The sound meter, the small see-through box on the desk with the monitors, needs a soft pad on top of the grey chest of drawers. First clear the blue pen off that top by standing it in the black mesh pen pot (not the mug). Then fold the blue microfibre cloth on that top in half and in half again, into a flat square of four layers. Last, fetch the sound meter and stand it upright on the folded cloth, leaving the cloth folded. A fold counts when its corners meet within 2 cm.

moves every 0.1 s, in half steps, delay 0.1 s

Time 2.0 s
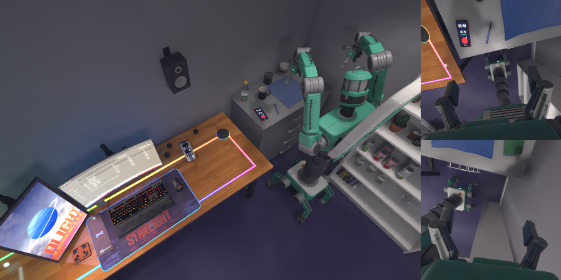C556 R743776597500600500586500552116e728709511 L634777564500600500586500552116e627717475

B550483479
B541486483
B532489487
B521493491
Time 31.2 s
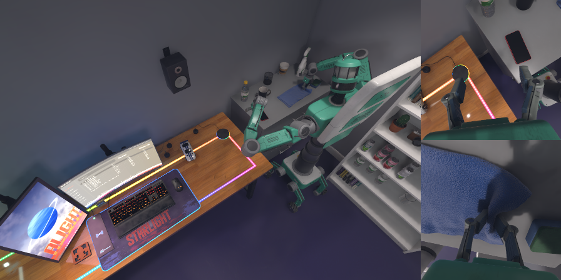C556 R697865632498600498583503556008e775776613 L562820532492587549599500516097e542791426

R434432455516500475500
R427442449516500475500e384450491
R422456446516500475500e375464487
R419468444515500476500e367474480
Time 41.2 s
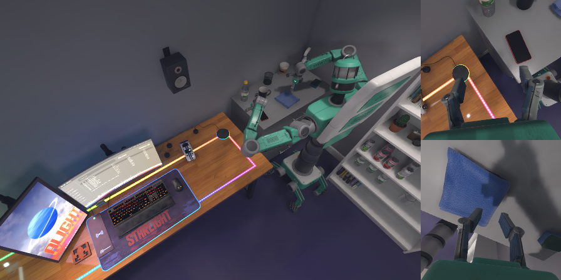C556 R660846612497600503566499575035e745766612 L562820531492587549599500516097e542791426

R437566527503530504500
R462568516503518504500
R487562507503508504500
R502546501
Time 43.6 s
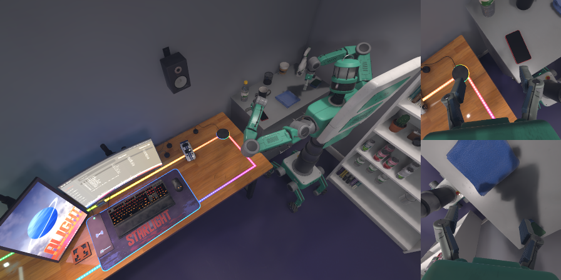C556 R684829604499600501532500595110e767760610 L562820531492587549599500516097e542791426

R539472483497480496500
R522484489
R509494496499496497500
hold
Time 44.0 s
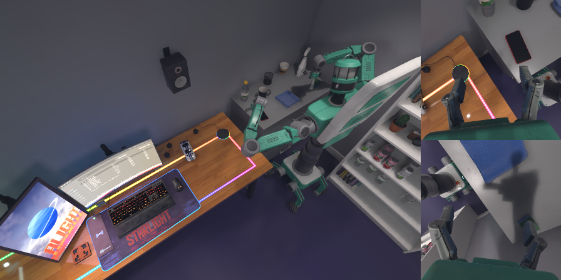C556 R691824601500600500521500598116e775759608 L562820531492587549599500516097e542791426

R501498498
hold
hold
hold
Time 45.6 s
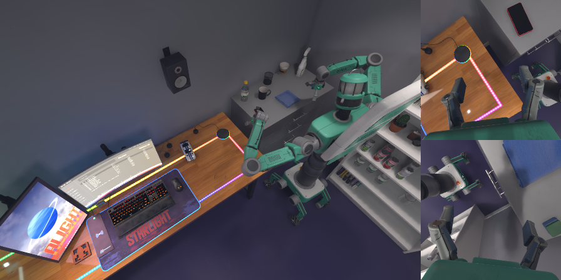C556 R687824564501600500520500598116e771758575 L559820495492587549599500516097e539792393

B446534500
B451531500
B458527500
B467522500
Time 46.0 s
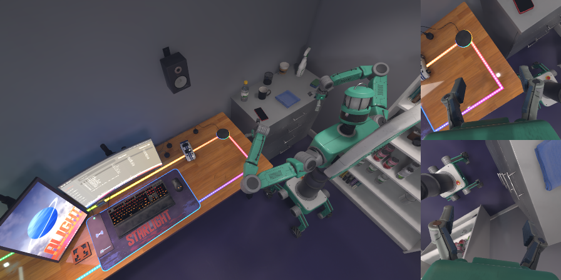C556 R685824541501600500521500598116e769758548 L556820472492587550599500516097e536791367

B476516500
B487508500
B496503500
B500504500
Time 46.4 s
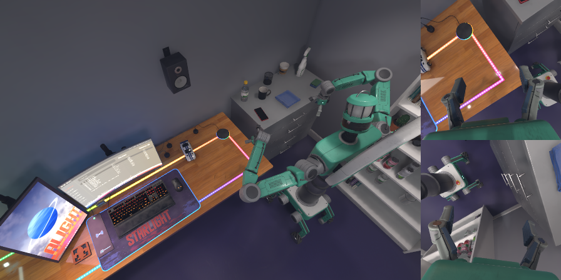C556 R683824528501600500521500598116e768759535 L555820459492586550599500516097e535790355

B500509500
B499514501
B499519501
B498524502
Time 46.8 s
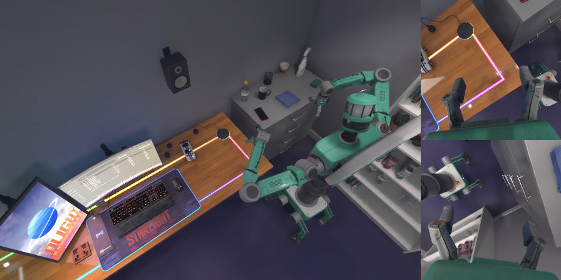C556 R681824527500600500520500598116e765759534 L553819458492587549599500516097e533791353

B498528502
B497532502
B497536502
B497540503
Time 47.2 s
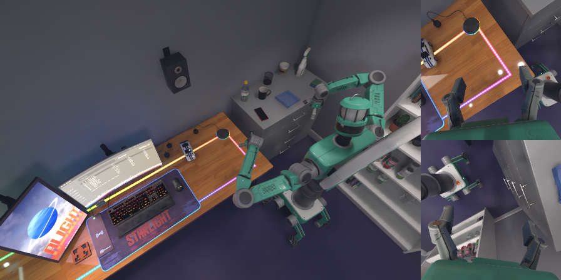C556 R670824521500600500520500598116e754758529 L542820451492587549599500517097e524792346

B497544503
B496548503
B495552503
B495556504
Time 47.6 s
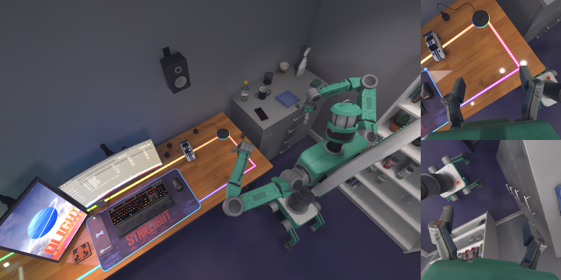C556 R653824511500600500519500598116e738758520 L526819440491587549598500518097e509792335

B495559504
B495562504
B495565504
B495568505
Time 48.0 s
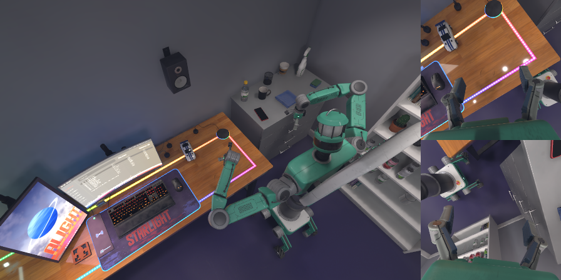C556 R631824497500600500518500598116e717758507 L504820425491587549598500519097e490792320

B494570505
B494572505
B494574505
B494576505
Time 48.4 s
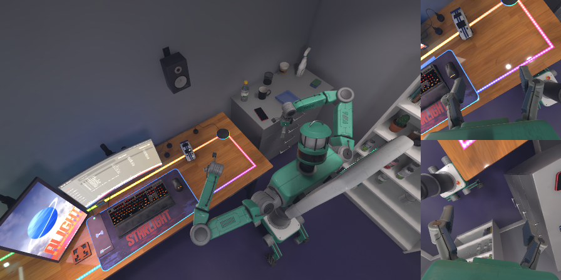C556 R605824481500600500517500599116e691758493 L479820407490587549598500520097e466791302

B493577505
B493578505
B493579505
B493580506
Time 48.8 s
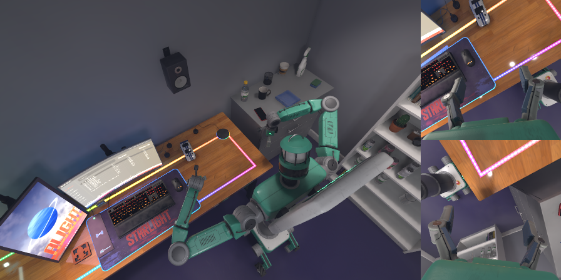C556 R580824465500600500515500599116e663758476 L456820389489587549598500521097e441791282

B493580506
B494580505
B494579505
B493578505
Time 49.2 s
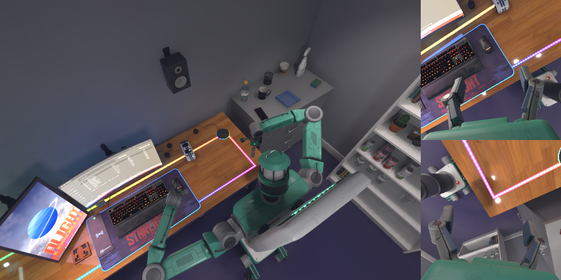C556 R548824443501600500514500599116e634758458 L425820365489587549597500523097e415791261

B493577505
B494576505
B494575505
B494573505
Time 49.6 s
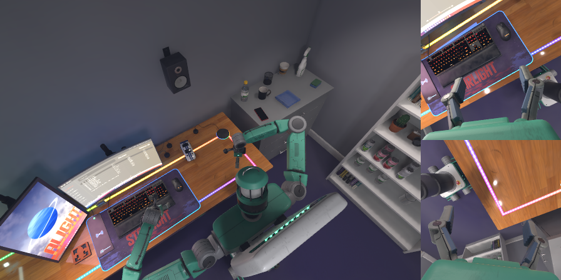C556 R520824424501600500512500599116e607758440 L398820344488587549597500524097e390791240

B494571505
B494569505
B494566505
B495563504
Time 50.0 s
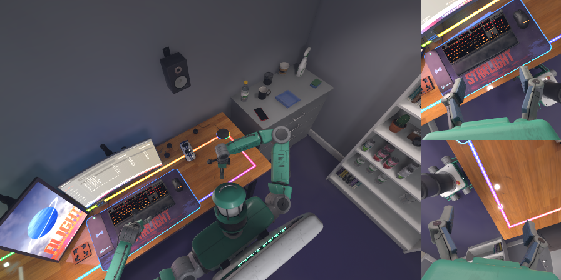C556 R495824406501600500511500599116e581758423 L374820325487587548597500526097e368791220

B495560504
B495557504
B496553504
B496549503
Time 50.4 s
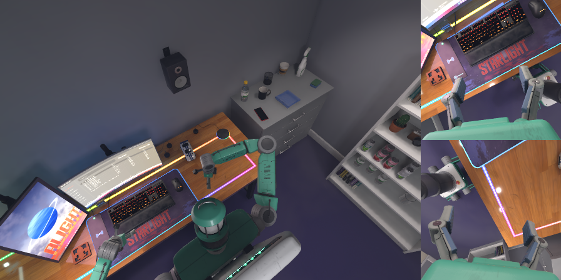C556 R475824391501600500510500600116e560759409 L355820308487587548596500527097e349791203

B496546503
B496542503
B497538503
B498533502
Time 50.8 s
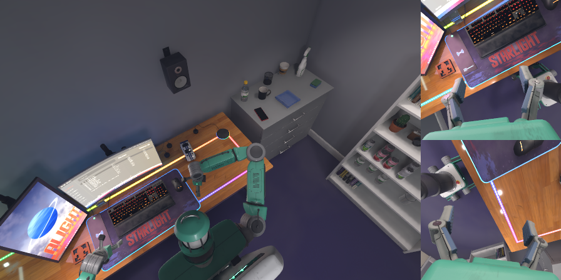C556 R459824380501600500509500600116e544759397 L340820296486587548596500528097e334791190

B498529502
B498524501
B498520501
B499515501
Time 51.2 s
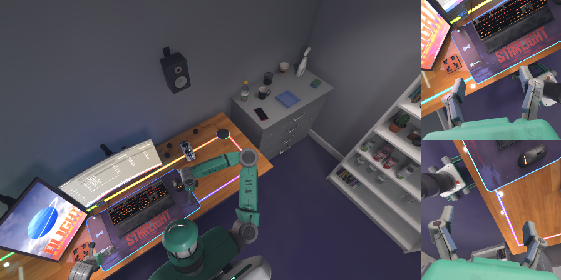C556 R450824372501600500508500600116e534759390 L331820288486587548596500528097e325791182

B499511501
hold
hold
hold
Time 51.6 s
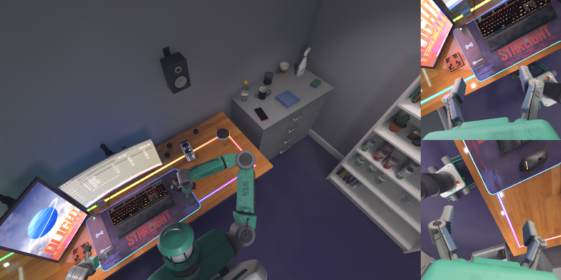C556 R446824370501600500508500600116e530759387 L328820285486587548596500528097e321790178

hold
hold
hold
hold
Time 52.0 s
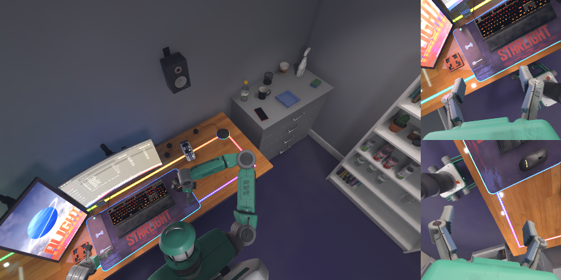C556 R447824370500600500508500600116e530759387 L328820286486587548596500528097e321791178

L493508512502498501500
L483518532504496502500
L470532554505494503500
L463542569507494504497
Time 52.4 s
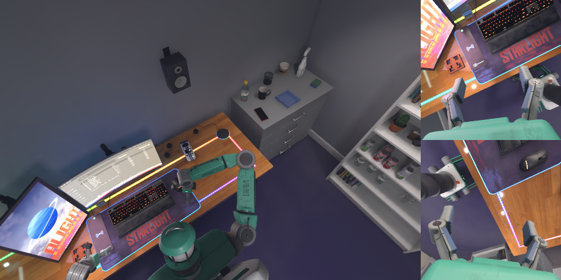C556 R447824370501600500508500600116e529758387 L325823290484586549595500530097e321789180

L456550581509492505500
L453554586510490503500
L452556588511490504500
L452556588511490504500
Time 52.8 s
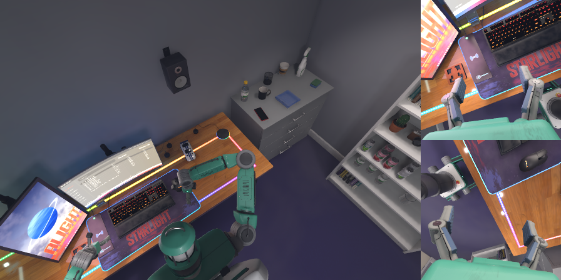C556 R447824370501600500508500600116e529758387 L315834306480583552593500536094e316779192

L452554588511490506500e483484598
L449554589511490506500e486498602
L449556589511490504500e489508603
L449554589511492504500e493516601
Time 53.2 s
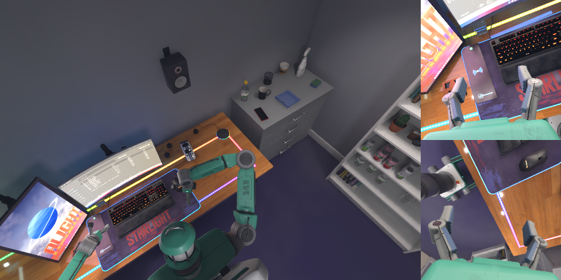C556 R447824370501600500508500600116e529758387 L304846324473579556591501542094e313774212

L452554588511492506500e497526598
L452554588511490506500
L452556588511490506500
L453556586511492506497
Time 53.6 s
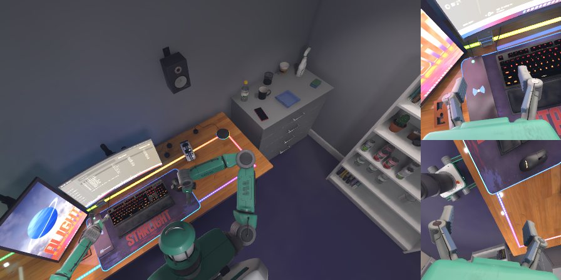C556 R447824370501600500508500600116e529758387 L293859343468574558588500548094e312779232

L455558583511494506500
L458556577511496504500
L462556570509498505500
L467552561507498504500
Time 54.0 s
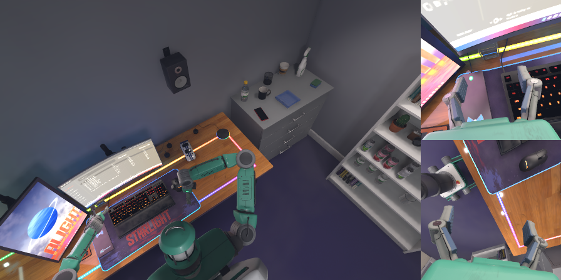C556 R447824370501600500508500600116e529758387 L283871359463570562586500551091e314789251

L475540550505498503500
L483528536505500503500
L492510519
L498502504
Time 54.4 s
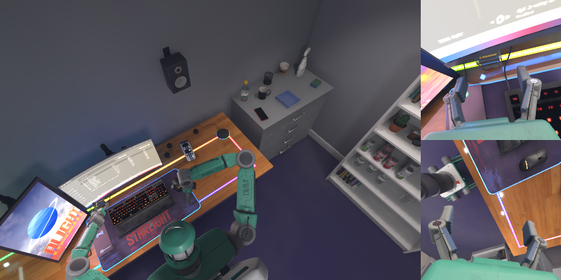C556 R447824370501600500508500600116e529758387 L278880369462567564586500551091e320798264

hold
hold
R503498499
hold
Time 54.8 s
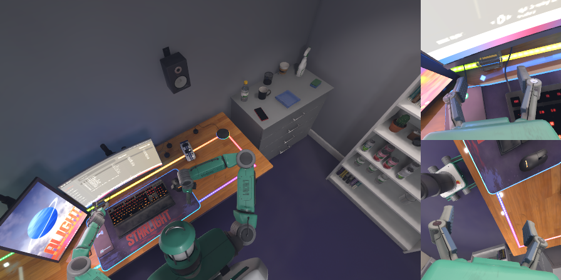C556 R447824370501600500508500600116e529758387 L277880369462567564586500551091e320799265

L503496495
L504498493
hold
hold
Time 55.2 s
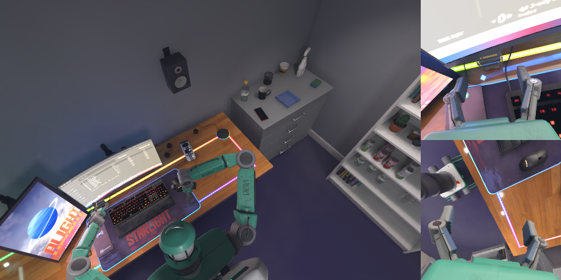C556 R447824370501600500508500600116e529758387 L277880368462567564586500551091e320799264

hold
L499502506502498501500
L493512517
L486524529502498501500
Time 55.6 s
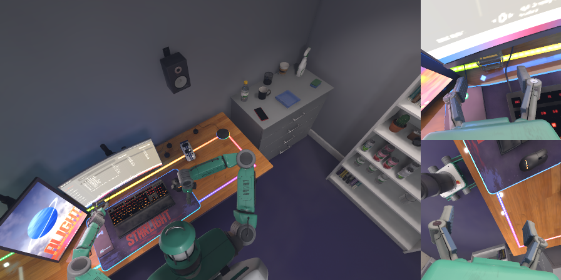C556 R447824370501600500508500600116e529758387 L277881369461566564585500552091e320800265

L479526539503496504500
L481522540e552558560
L483512536503498504500
L486504526
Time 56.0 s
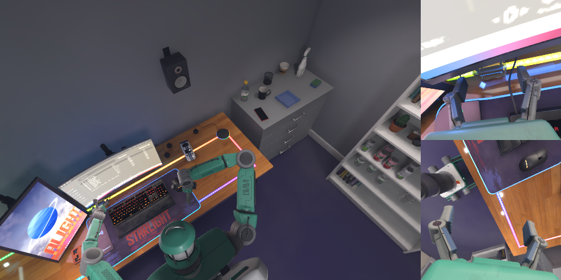C556 R447824370501600500508500600116e529758387 L272887378459565564585500553091e328808276

L491504516502500501500
L496502503
hold
hold
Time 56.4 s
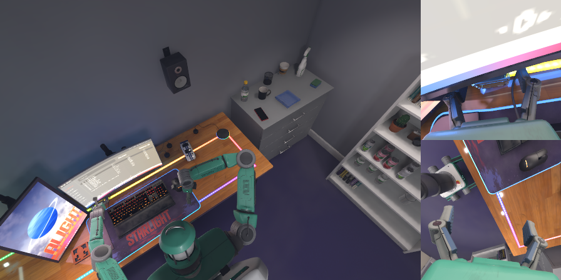C556 R447824370501600500508500600116e529758387 L270889381459565564585500553091e334819280

L505494496500500500460
L505494496500500500460
L507494495500500500460
hold
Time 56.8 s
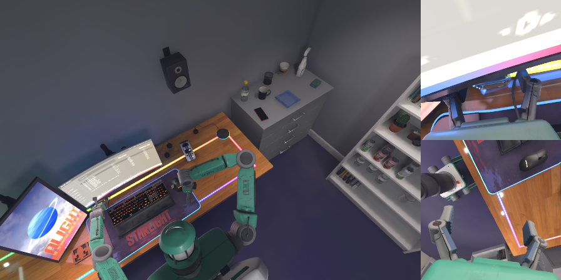C556 R447824370500600500508500600116e529758387 L269889381459565565585500553086e335819281

L506494494502500501474
hold
L506492494
L508486493
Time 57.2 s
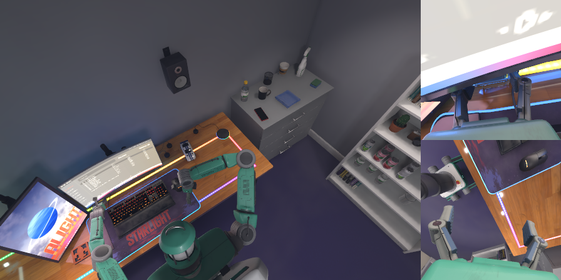C556 R447824370501600500508500600116e529758387 L270889381459564565585500553062e335819281

L511480488
L517476477
L520480463e467434482
L526486457498500499500
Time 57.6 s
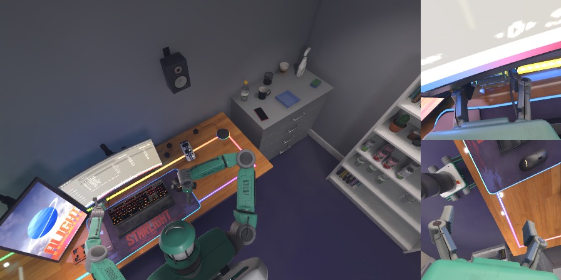C556 R447824370501600500508500600116e529758387 L271886379459564565585500553062e331812279

L529488452
L539478441
L546464427
L551448419
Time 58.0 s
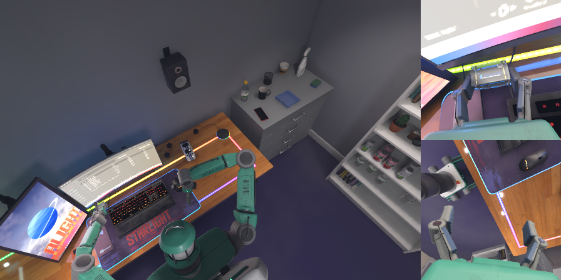C556 R447824371501600500508500600116e529758387 L277883369459564564584501554062e322803267

L553440415
L560438414
L566436420498502499500
L577438435498506499500
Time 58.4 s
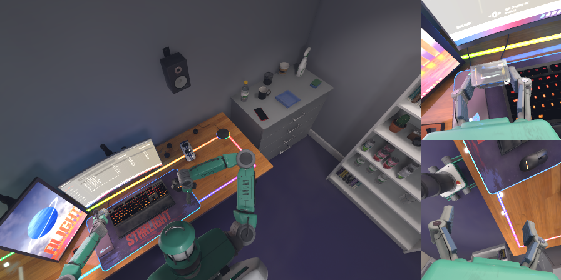C556 R447824370501600500508500600116e529758387 L289871353459564565585500553062e313795245

L585440448500508500500
L595442463500510500500
L603444474498512499500
L607446483498514499500e500480491
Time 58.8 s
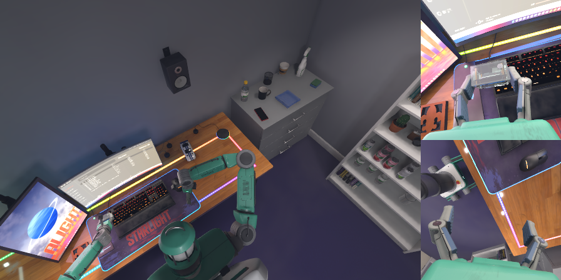C556 R447824370501600500508500600116e529758387 L306859343463564568588500548062e310789231

L608448486498514499500e500484496
L608448486498514499500
L609446484499514502500
L609446484499516502500
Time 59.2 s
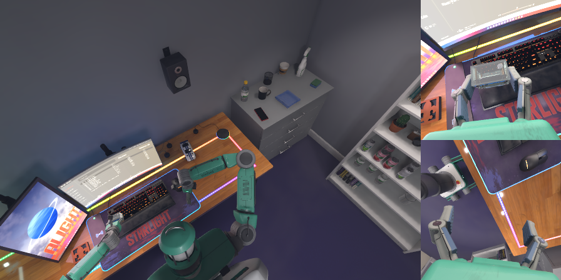C556 R447824370501600500508500600116e529758387 L328848340470564571592500540062e311785229

L609448484498514499500
L608448486498514499500
L601452487497514501500
L584458489499512502500
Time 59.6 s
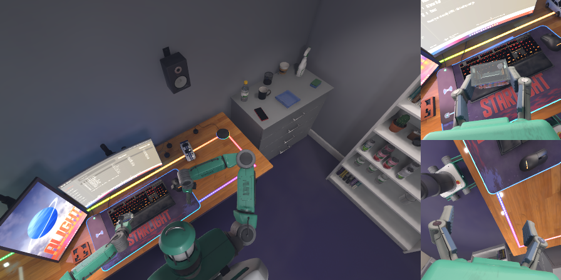C556 R447824370501600500508500600116e529758387 L350838337477564573595500530062e312779233

L559470491500508500500
L532484495
hold
hold
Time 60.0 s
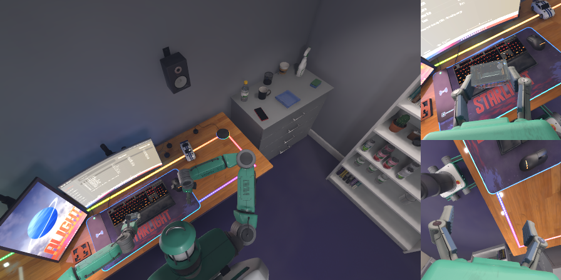C556 R447824370501600500508500600116e529758387 L360833336480564574597500526062e313775238

hold
hold
hold
L500496500
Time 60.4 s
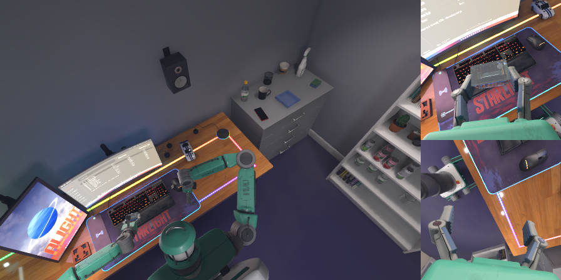C556 R447824370501600500508500600116e529758387 L360833336480564574597500526062e313775238

hold
hold
hold
B500498500
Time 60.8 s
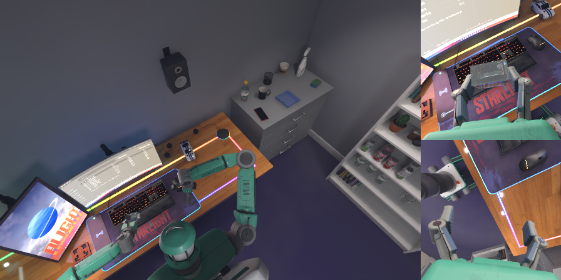C556 R447824370501600500508500600116e529758387 L360833336480564574597500526062e313774238

B500495500
B501491500
B501486499
B501480499
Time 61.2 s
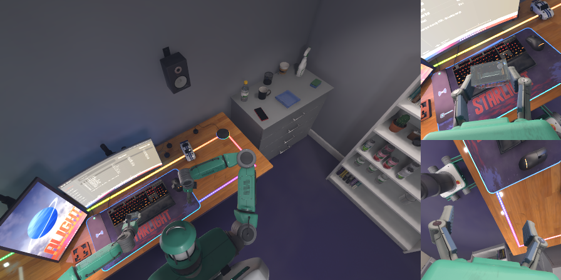C556 R448824371501600500508500600116e531758388 L361833337480564574597500526062e315774239

B501475499
B502471498
B502467498
B502462498
